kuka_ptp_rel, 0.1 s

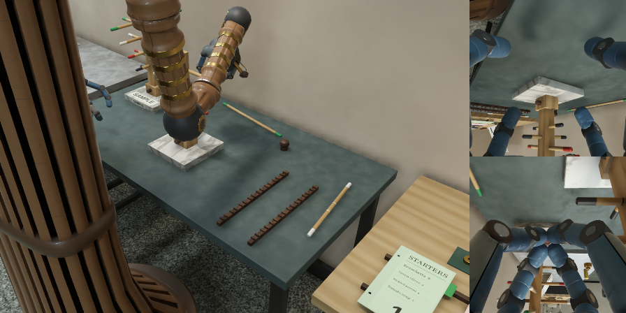R joints -6 9 -5 109 28 -101 -103, 606 -13 1004, 13 48 -87, -58 75 33, 8, tips 0 -14 176, 14 -3 176, -2 14 176, -14 2 176. L joints -49 -54 42 120 64 -58 -109, 333 323 881, 24 -49 -84, 37 84 -39, 120, tips 0 70 179, 70 0 179, 0 -70 179, -69 0 179. Torso joints 557. Camera -573 -857 1657, 70 44 -56, 53 -84 1

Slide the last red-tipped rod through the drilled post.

R: PTP_REL {A1 -0.06, A2 -0.35, A3 -0.06, A4 0.37, A5 -0.05, A6 0.02, A7 0.09}
R: GRIP(0.0)
